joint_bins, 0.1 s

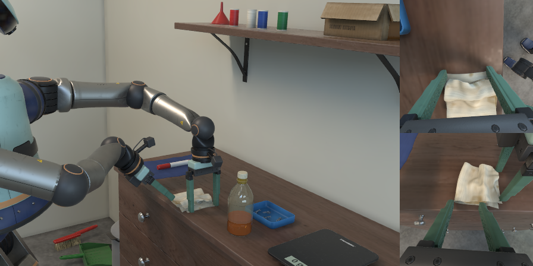R joints 67 -19 -93 76 -151 64 65, 408 279 36, 52 49 -70, 66 -75 -3, 48. L joints 86 45 -97 80 -91 76 -11, 524 271 14, 6 -4 -100, -72 -69 -1, 75. Torso joints 305. Camera 727 -935 581, -17 95 -28, 98 19 3

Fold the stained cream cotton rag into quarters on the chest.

127 131 127 132 122 134 137 152 128 128 128 128 128 128 128 241 128
